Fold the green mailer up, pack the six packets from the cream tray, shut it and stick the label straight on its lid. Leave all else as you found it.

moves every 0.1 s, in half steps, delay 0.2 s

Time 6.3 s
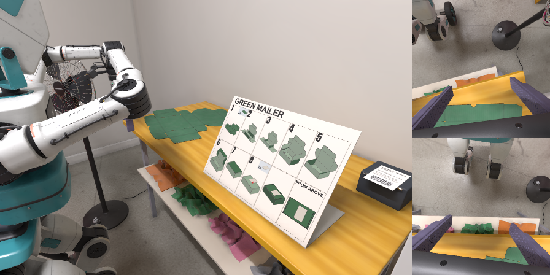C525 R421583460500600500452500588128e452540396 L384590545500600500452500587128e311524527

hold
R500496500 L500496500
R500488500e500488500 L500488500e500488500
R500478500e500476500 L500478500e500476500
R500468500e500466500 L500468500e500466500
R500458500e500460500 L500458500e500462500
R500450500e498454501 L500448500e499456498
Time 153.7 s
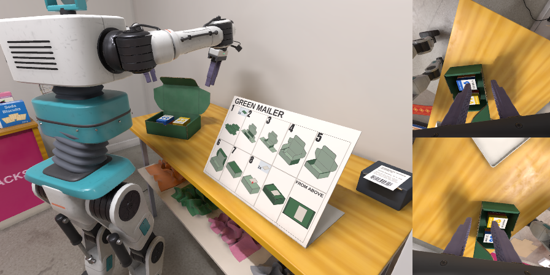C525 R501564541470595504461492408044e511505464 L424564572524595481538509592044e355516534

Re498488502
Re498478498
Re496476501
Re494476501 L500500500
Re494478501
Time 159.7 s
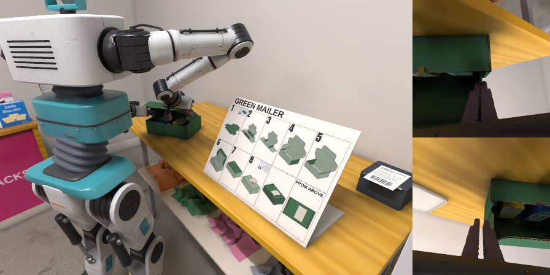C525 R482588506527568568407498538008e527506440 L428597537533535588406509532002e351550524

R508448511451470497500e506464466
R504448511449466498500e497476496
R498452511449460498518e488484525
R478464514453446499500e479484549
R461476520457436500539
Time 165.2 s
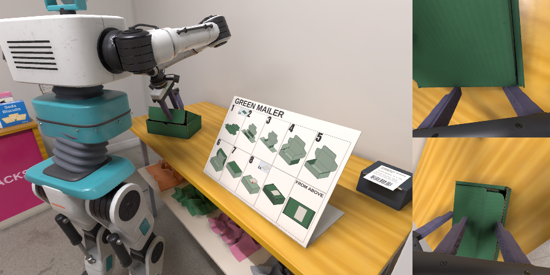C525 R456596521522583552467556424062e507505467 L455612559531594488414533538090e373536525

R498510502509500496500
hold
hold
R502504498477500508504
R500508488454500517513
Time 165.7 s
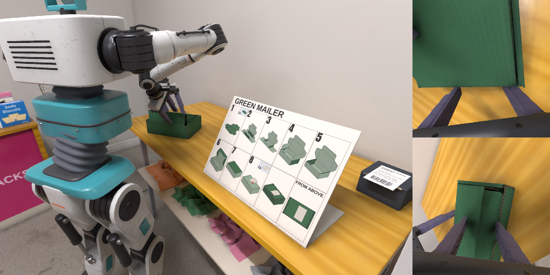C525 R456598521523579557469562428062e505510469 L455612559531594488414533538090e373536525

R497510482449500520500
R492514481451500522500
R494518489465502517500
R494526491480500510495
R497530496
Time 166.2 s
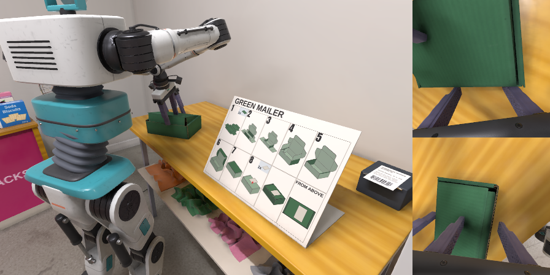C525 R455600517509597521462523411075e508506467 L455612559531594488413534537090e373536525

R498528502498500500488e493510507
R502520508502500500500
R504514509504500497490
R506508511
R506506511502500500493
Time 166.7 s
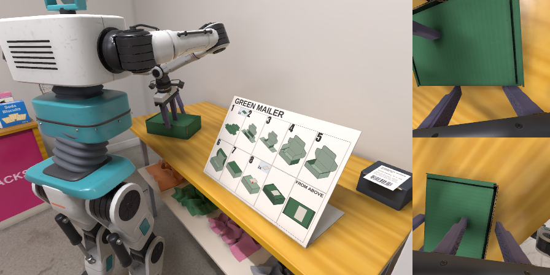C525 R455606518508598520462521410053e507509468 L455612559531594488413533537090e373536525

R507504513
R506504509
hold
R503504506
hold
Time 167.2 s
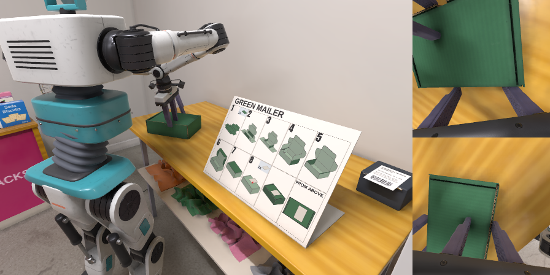C525 R455606520508598520462522410047e507509468 L455612559531594488414533538090e373536525

hold
R503504506500500500504
R503502504500502500517 L500500500
R504498501 L498492511
R506490501500504502500 L492478522500500502483
R517470503503514504500 L473458530503500507500
R528448509507522503496 L455440533504498511463e477458521
R536432519511524502500 L441432532505498513500e464450525
R543422532515520503491 L435430525507500515469
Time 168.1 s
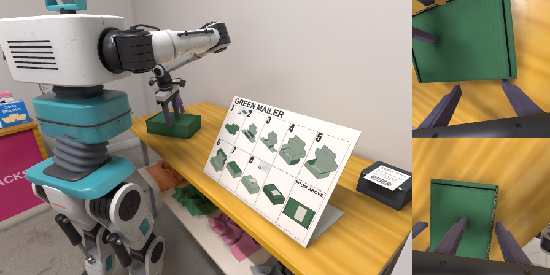C525 R458601520508597521455523414064e510506465 L451605564528595489412530538084e371530528

R540420547520504500500 L434428517513504514500
R535424556526488497496e517468470 L436426506519508513500
R529428564527478495500 L437426492528514509500
R525432566527474493495 L441428481534518506500
R527432568529474492500 L440426475538522505500
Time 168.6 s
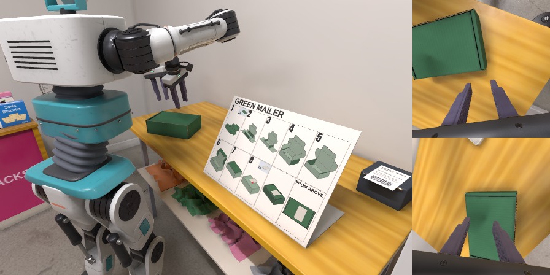C525 R469580532509592539451538421051e516497456 L433585568516599502411513544042e352517534

R531432567531472494495 L439424471540524505504
R529430568531472494500e517492470 L441422471537524503500
R526430570531472492496 L444422474537524503500
R525430568531472492500 L443424476540524505500e429460481
R527430566529472494493 L443424476540524505500
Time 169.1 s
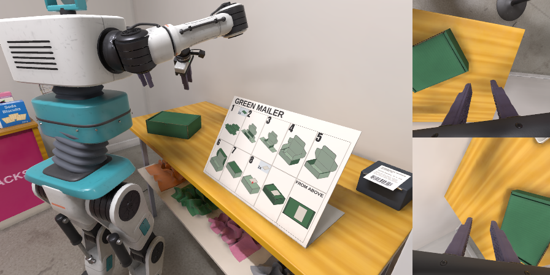C525 R476561551500577564475562426037e521495448 L417563561517592535422490562042e328507532

R525430565529472494500 L444424476540522505500
R524436563529474494500 L447428480537522503500
R520448549524480495500 L460444485529518503500
R515464534516486497500 L475460488519512502500
R508482519510492498500 L489480494509506502500
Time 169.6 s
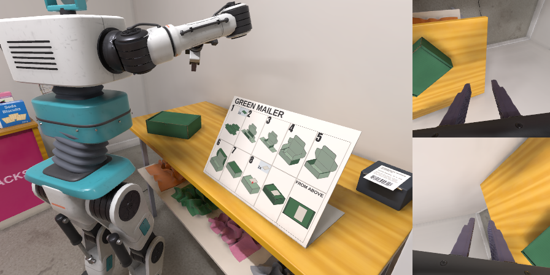C525 R483542569485557581497581442030e523497446 L401543555526574563437463569046e309500525

R503496507 L496494501
hold
hold
hold
hold
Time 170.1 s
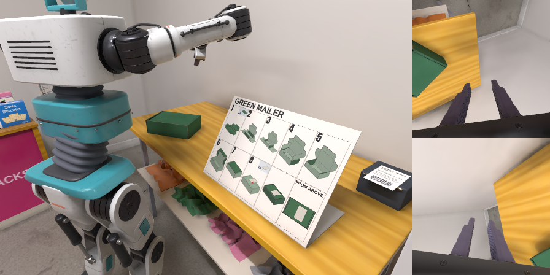C525 R484539572482553583501585447030e523498446 L399539554527570566440459569046e307500524

hold
R498502498
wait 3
B500500499
B500500495
B500500489
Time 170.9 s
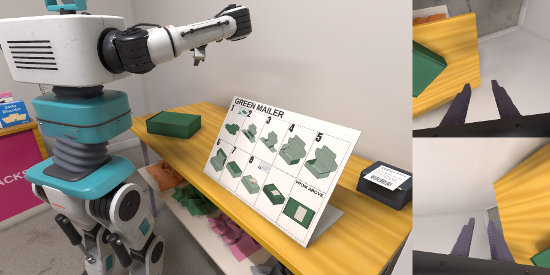C525 R484539572482553583501584446030e523498446 L399539554527570566440459569046e307500524

B500500483
B500500477
R502500500 L502500500 B500500470
B500500465
B500500460
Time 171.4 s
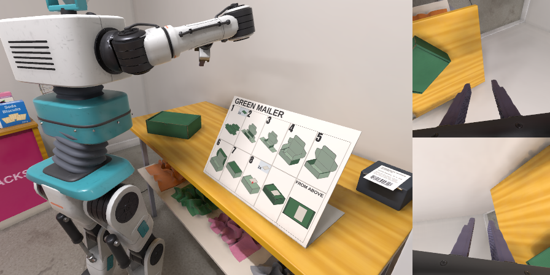C525 R495539565488553584497584447030e524498436 L409539553532570563446459573046e315500530

R502500499 B500500454
L502500499 B500500449
R501500497 B500500445
B500500440
B500500436
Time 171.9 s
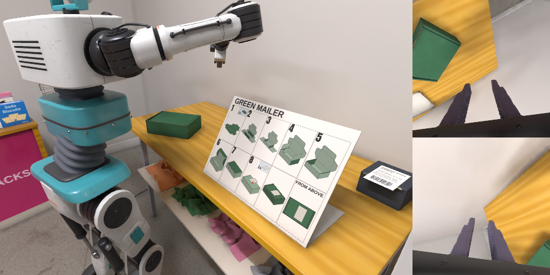C525 R520539544504553585487584448030e525498412 L433539548543570557460459582046e337500543

B500500432
B500500429
R502500499 B500500426
B500500423
R500500500500502500500 B500500421
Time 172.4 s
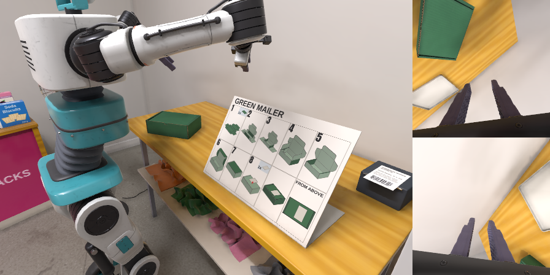C525 R548539506526553581474584453030e518498378 L465539533556570543483459590046e371500554

R500500500 L501498499 B500500420
B500500418
B500500417
B500500417
B500500417
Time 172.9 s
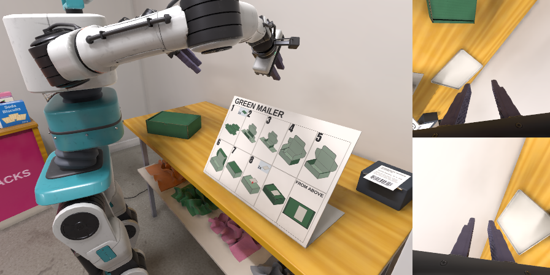C525 R567539454551553568460585464030e498498342 L497539506567570523512459590046e414500555

B500500418
B500500419
B500500420
B500500421
B500500424
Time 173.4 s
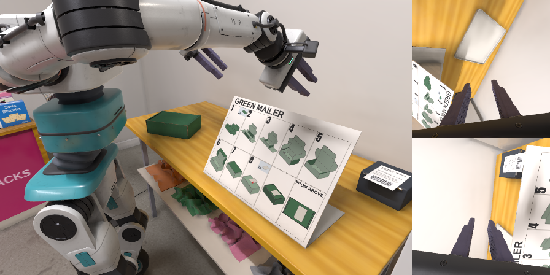C525 R568539399570553549451585478030e468498314 L518539470571570501540459582046e455500542

B500500427
B500500430
B500500434
B500500438
R500500502 L498500502 B500500442
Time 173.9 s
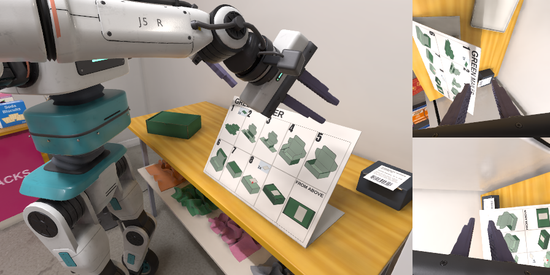C525 R555539352580553528447585493030e435498298 L527539434569570482561459568046e486500521

B500500446
L500500502 B500500451
B500500456
B500500461
B500500467
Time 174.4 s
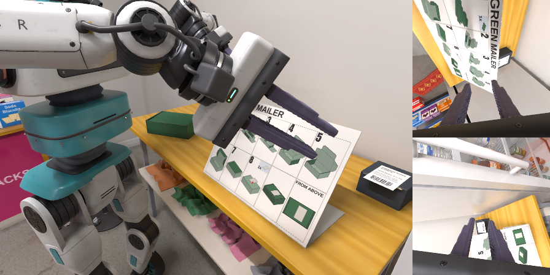C525 R538539321584553511447585504030e409498293 L526539407563570468573459554046e504500501

R502500501 B500500473
B500500479
L501500502 B500500485
R501500502 B500500491
B500500498
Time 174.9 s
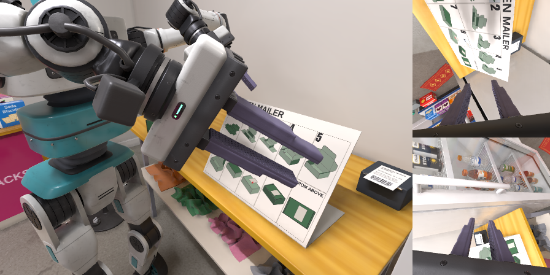C525 R528539308585553503447585509030e397498292 L524539395560570462578459547046e511500490

B503500509
B505500520
B506500522
B503500512
R500500500500498500500 B501500503
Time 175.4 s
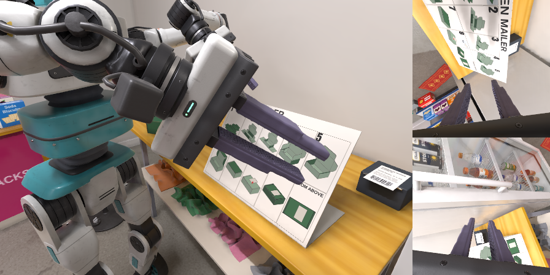C525 R534539313585553506447584507030e404498291 L527539399562570464576459550046e509500494

R497498499 B500500501
R498500501500500500500 B501500503
B501500505
B502500506
B502500508
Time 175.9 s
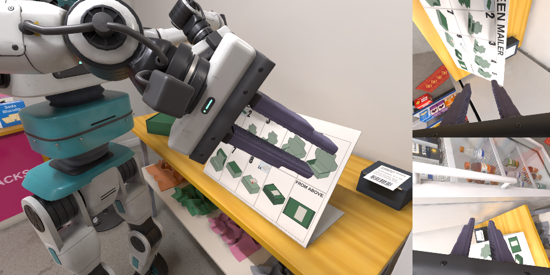C525 R536539315585553508447584505030e406498291 L528539401562570465575459551046e509500495

L500500500 B502500509
B503500511
B503500512
B503500513
B504500514
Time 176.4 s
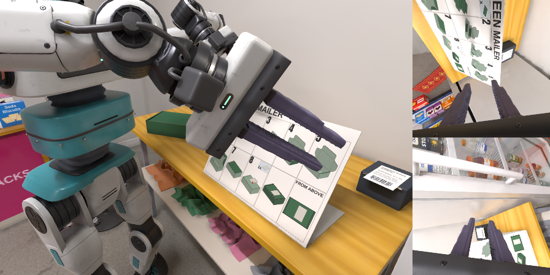C525 R541539319584553511446584503030e412498291 L529539405563570468573459554046e507500499

B504500514
R502500500 B504500515
B504500516
B504500517
B504500517
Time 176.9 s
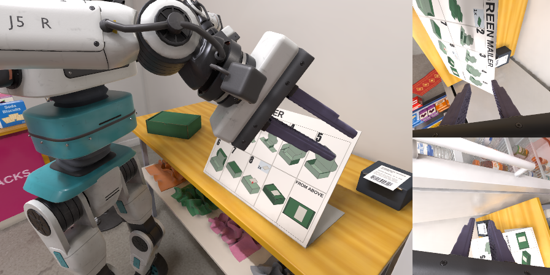C525 R549539326583553516446584500030e422498291 L532539412565570471570459558046e504500504

B505500517
B505500517
B504500517
B504500517
B504500517
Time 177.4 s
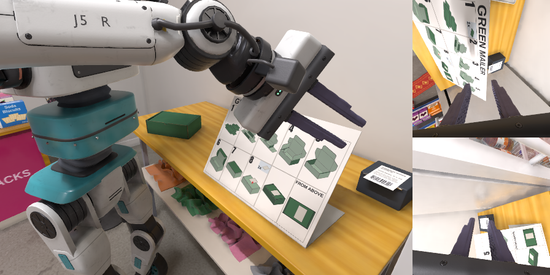C525 R557539336582553521446584497030e432498292 L534539420567570476566459563046e501500510

B505501516
B505501516
B504500515
B503500514
B503500513
